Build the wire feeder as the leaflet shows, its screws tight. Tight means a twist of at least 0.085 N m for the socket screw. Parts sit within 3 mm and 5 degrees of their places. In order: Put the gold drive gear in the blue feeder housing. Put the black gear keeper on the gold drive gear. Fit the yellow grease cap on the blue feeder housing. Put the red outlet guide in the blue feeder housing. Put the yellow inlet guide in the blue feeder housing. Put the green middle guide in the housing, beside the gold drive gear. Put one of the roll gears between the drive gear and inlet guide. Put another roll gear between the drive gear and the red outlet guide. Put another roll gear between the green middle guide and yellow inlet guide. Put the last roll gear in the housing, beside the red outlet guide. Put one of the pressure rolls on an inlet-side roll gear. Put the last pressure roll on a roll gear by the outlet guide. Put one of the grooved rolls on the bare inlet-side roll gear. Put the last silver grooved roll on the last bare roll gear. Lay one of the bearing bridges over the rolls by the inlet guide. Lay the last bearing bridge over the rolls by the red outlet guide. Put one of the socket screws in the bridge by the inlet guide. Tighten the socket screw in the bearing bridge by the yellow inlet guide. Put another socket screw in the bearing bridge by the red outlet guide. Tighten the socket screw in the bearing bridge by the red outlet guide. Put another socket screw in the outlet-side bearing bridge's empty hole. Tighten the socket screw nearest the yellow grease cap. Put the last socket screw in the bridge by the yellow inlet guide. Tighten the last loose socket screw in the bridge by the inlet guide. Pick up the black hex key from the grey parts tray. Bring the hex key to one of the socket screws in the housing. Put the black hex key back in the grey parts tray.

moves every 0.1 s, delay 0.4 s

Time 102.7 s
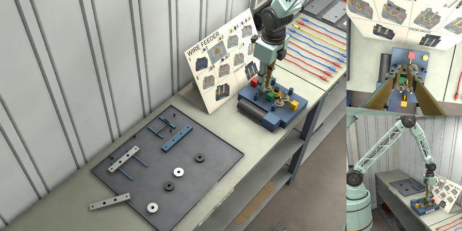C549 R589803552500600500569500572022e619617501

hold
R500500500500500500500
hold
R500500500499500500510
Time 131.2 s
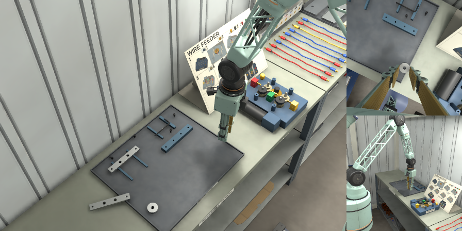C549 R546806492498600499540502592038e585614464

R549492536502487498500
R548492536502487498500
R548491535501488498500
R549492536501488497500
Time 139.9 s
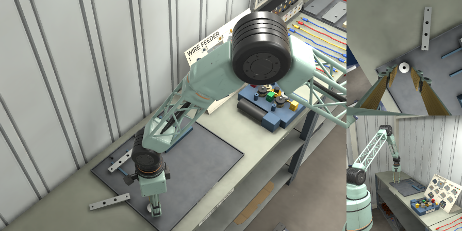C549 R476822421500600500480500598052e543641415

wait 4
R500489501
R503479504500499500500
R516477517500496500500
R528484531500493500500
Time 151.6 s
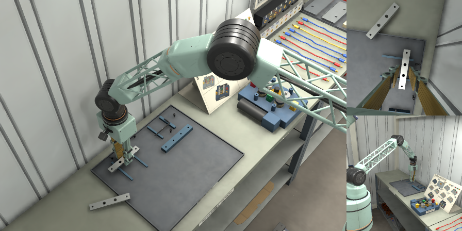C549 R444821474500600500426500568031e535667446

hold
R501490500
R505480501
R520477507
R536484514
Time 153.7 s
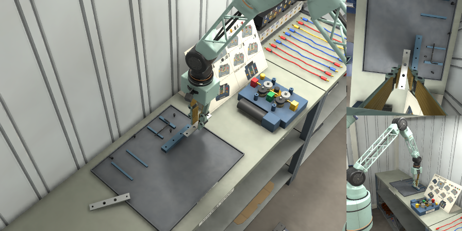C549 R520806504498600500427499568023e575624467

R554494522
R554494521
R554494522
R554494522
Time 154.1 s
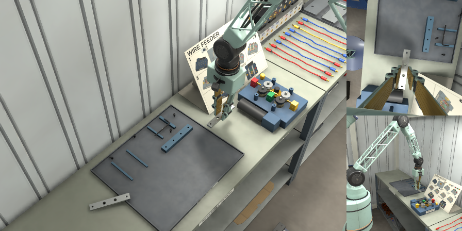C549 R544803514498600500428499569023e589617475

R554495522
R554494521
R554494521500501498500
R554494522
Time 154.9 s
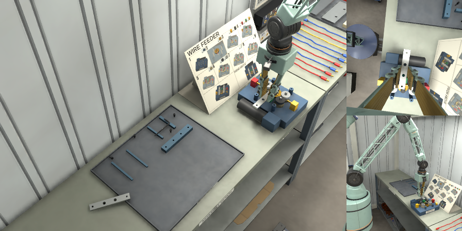C549 R591798533498600499428499569023e619608489

R506512503
R502508501
R500503500
hold
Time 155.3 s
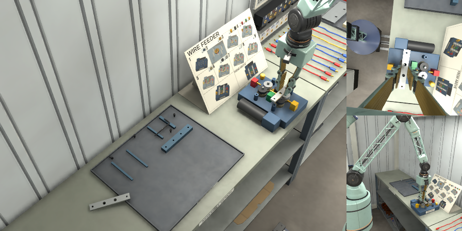C549 R608798540498600499428499570023e632606494

hold
R500503500
R500506500
R500507501501500500500
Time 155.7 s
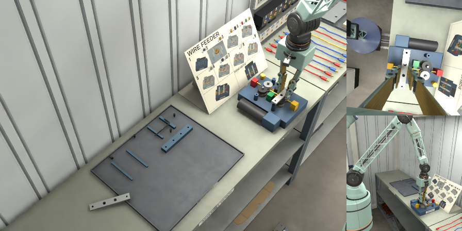C549 R609801540500600500428500570023e631609497

R500507500
R500506500
R500506500
hold
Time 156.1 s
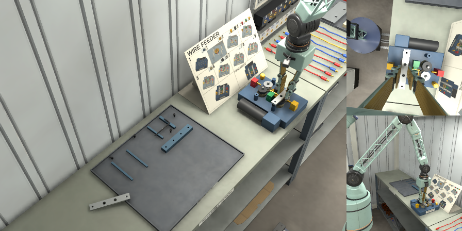C549 R609803540500600500428500570023e630610498

hold
R500501501500500500510
R500501500500500500506
hold
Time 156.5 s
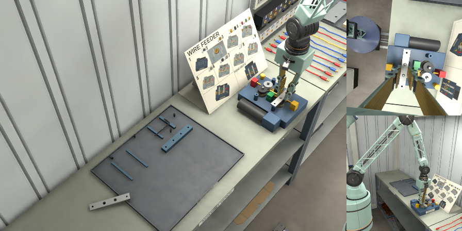C549 R609805540500600500428500570023e629611499

hold
hold
hold
R499489500
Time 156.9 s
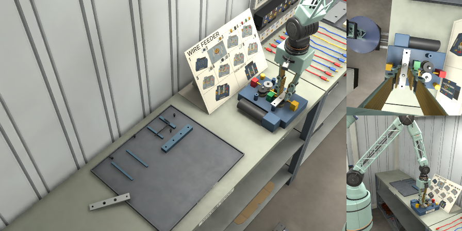C549 R609805540500600500428500570029e629612499

R495480498500500500507
R481481488500502500500
R465491478500503499500
R454498471501504499500
R450502469501504499500
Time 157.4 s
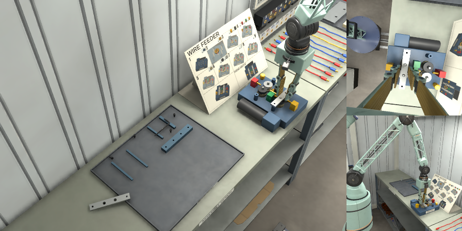C549 R609804540500600500428500570029e629611498

R449504469500504500500
R449504468500504501500
R450503468500504501500
R449504468500504501500
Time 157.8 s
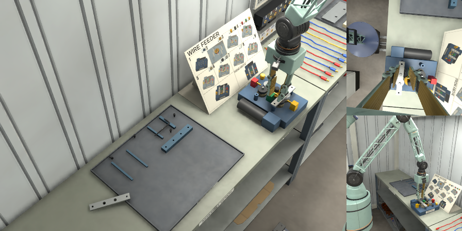C549 R595799532501600502431499573036e621607489

R449505468499504501500
R449505468499504502500
R449504468500505502500
R449504468500505501500
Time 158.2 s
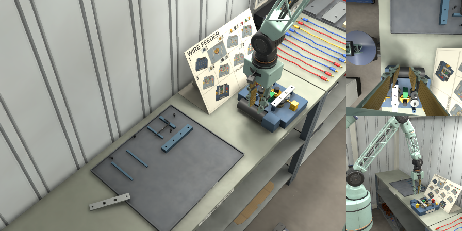C549 R574800517503600504436499577036e605608478

R449504468500504501500
R449505468500504502500
R449504467499504502500
R449504468499504502500
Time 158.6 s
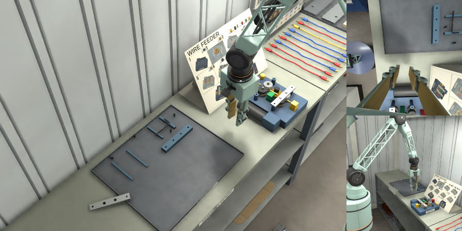C549 R554802505504600504441499580036e590611468

R449505469500504501500
R449505468500504501500
R449504468500504502500
R450504469500504502500
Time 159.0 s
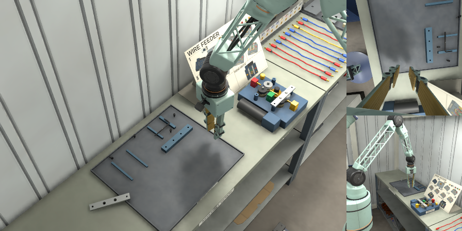C549 R529803489504600506447497585036e577616456

R449504469500504502500
R449505469500504502500
R449504469501504502500
R449504468501504502500
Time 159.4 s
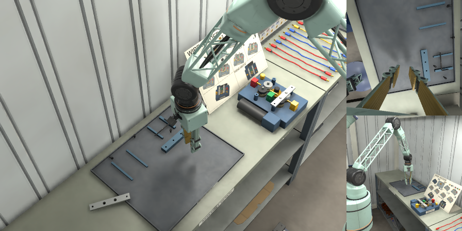C549 R507805474506600507453497588036e565623445

R449505468500504501500
R450505469500504502500
R449505469501504502500
R449504469501504502500
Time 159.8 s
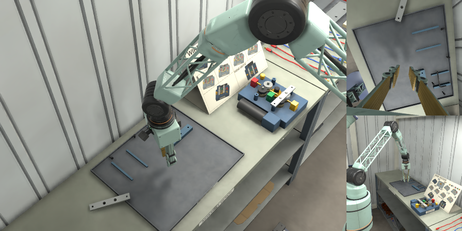C549 R485806460506599508459495591036e553632434

R449505469501504502500
R450505470501504502500
R454505472501504502500
R460507476501503502500
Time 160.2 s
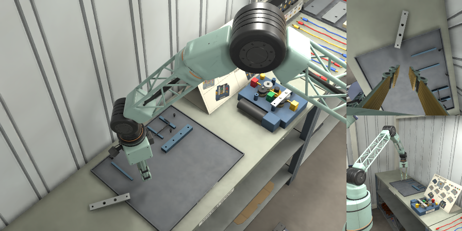C549 R463808446507599509465494593036e542644424

R472512484500502503500
R485516492
R495513498
R498508500
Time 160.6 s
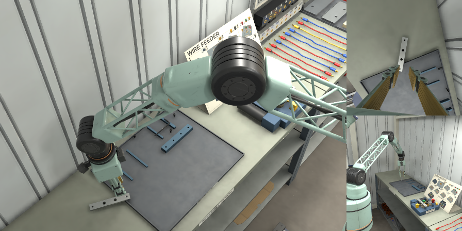C549 R442810432509599510471493596036e532659415

R500503501
R500501501500500501500
hold
hold
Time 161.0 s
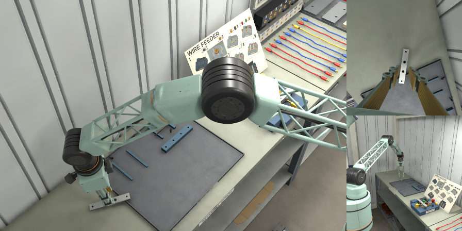C549 R434815427508599510473492596036e528669411

R500507500
R500514500500501500500
R500516501
R501512501
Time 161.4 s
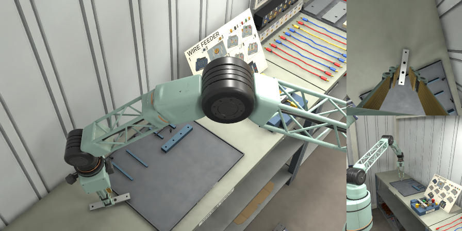C549 R434816427507599510473492596036e528668412

R501507500
R500504500
hold
R500500500500500501464
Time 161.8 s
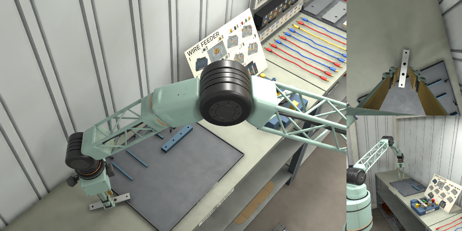C549 R434820427507599510474492596036e527671412

R500500500
hold
hold
hold
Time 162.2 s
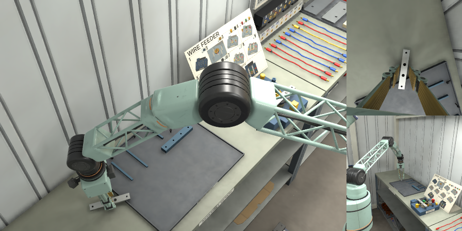C549 R434823427507599510474492596036e526673412

hold
hold
hold
R501489500
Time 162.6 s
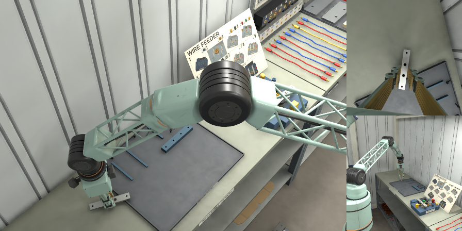C549 R434822427506599510474492596023e526672412

R504479503
R516475513499498500500
R530482525498497499500
R541488533498497499500
R546491536498496499500
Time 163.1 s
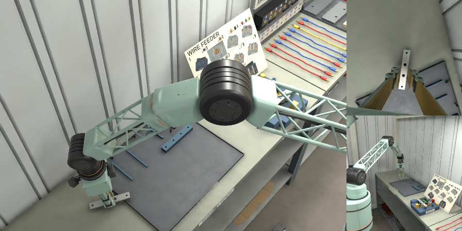C549 R434820427506599510474491596023e527671412

R548493536499496499500
R548493537499496498500
R547494537499496498500
R546494537499496498500
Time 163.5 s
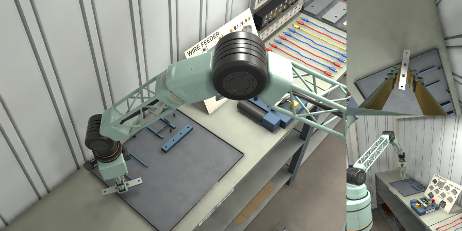C549 R448813439504600509470493595023e534656418

R546494536499496498500
R547494537499496498500
R547494537500495498500
R547494537500495498500
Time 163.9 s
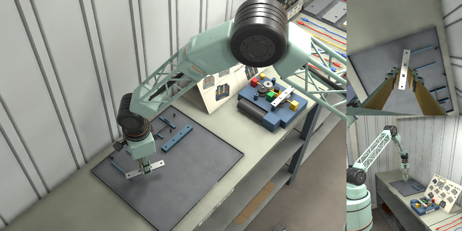C549 R469810455502600507463494593023e545641430

R546494537500496498500
R547494537499496498500
R547494537499496499500
R547494537500496499500
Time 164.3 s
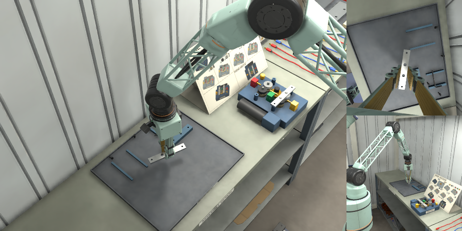C549 R489807472502600506456495590023e556632442

R546494537500496499500
R546494537500496499500
R546494537499496499500
R547494536499495498500
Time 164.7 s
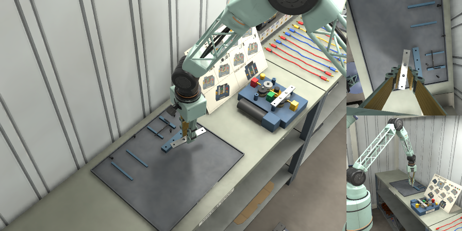C549 R510805488501600504450497587023e567624454

R547494537500495498500
R547494537500496499500
R547494537500496499500
R546495537500496499500
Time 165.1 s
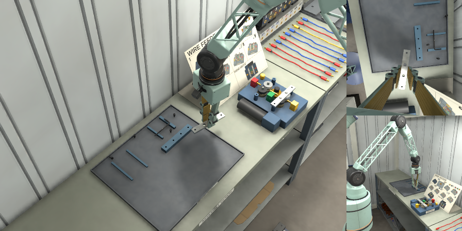C549 R530802505500600503445498583023e580618466

R546494537500496499500
R547494537500496499500
R547494536500496499500
R547494537500496499500
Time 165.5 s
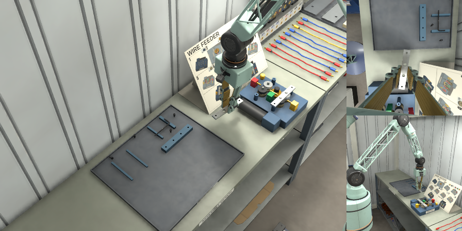C549 R551800521499600501439498579023e594615477

R546495537501495499500
R545495535501495499500
R539497530501497499500
R530500525500498499500
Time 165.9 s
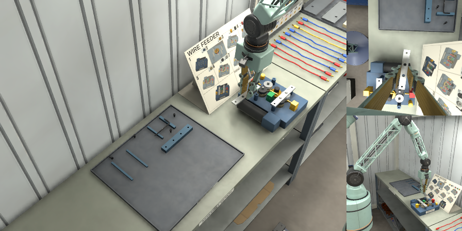C549 R571797538498600500434499575023e609612488

R518508516
R509514508
R502513502
R500507500
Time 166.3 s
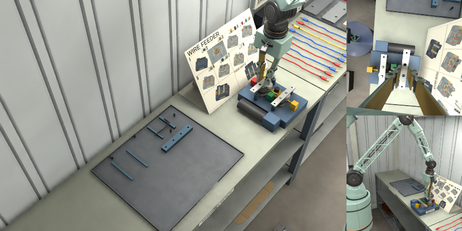C549 R589796552497600499429499571023e622612496

hold
hold
R499500500
hold
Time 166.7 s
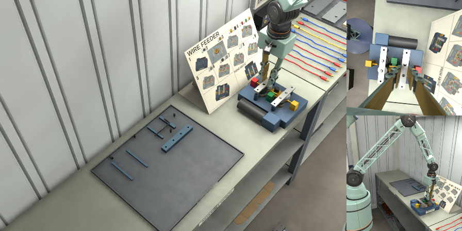C549 R593800556498600499429499570023e624615502

hold
hold
R500503500
R500505500501499501500
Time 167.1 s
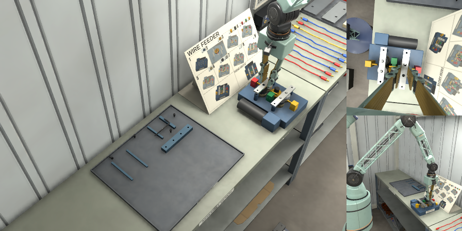C549 R593801555498600499429499570023e624616502

R500507500
R500507500500500500500
R500507500
R500506500
hold
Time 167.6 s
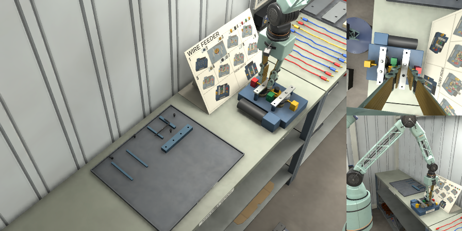C549 R593802556498600500428499570023e623616502

hold
R500501500500500500510
R500501500500500500505
hold
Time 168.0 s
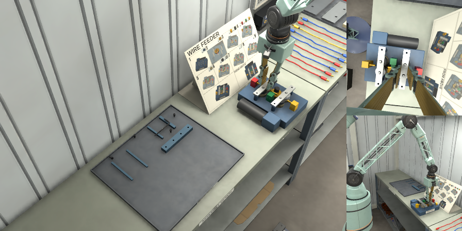C549 R593805556498600499428499570023e622618504

hold
hold
hold
hold
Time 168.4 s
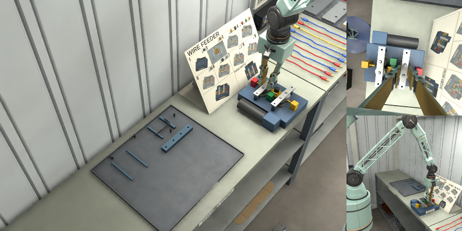C549 R593805555498600500428499570030e622618504

hold
hold
hold
R500488500
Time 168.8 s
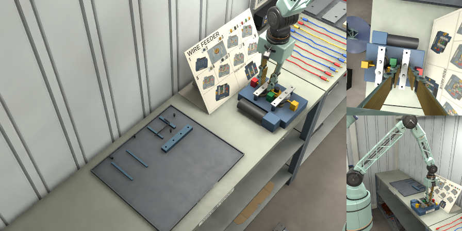C549 R593805555498600500428499570029e622618504

R496478499500500500493
R480479492
R462490485
R449500480
R444505478500499499500
R442508478
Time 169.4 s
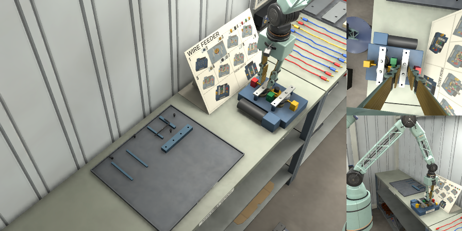C549 R592802556498600500428498570029e624615501

R443508477
R443507477
R442508477
R442508478
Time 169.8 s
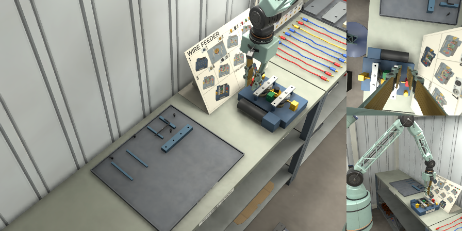C549 R572799547499600500428499569022e611616494

R442508480499500501500
R441507484
R439508490
R439508496500499502500
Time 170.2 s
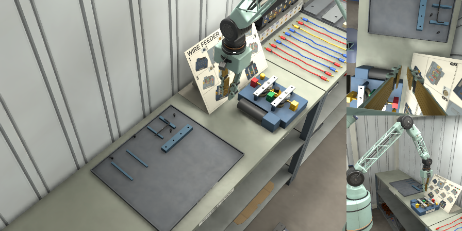C549 R547802537500600500428500569022e594621487

R440508501
R446508503
R455509504
R470513503
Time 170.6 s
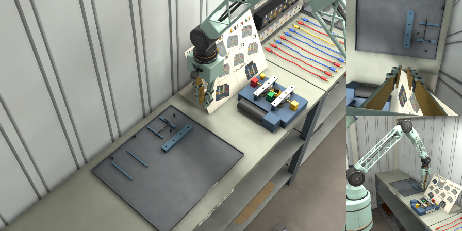C549 R521805529501600500428501569022e579630481

R485517503
R495514502
R499507501
R500503500
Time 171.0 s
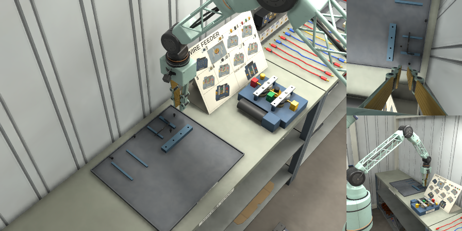C549 R498808529502600499427502569022e566643480

hold
hold
R501500500500500500500
R500501500
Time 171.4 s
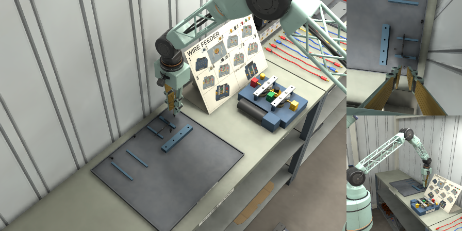C549 R493814530501600500427501569022e563648481

R500508500
R500514500
R500515500
R500511500
